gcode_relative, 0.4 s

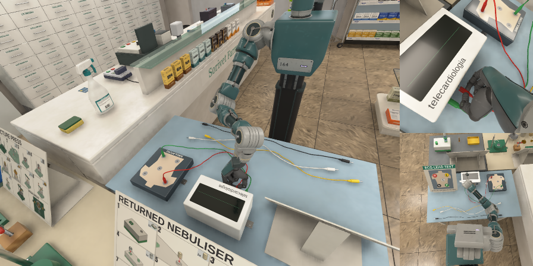R 588 -28 31, 18 44 -88, 12 -90 -42, 0, tips 19 37 106, 19 57 108, 7 45 63, -10 43 56, -22 42 51. Base. Camera 965 116 669, -61 -45 -66, -51 85 -12

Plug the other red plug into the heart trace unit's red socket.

G91 G1 X3.5 Y0.1 Z0.5
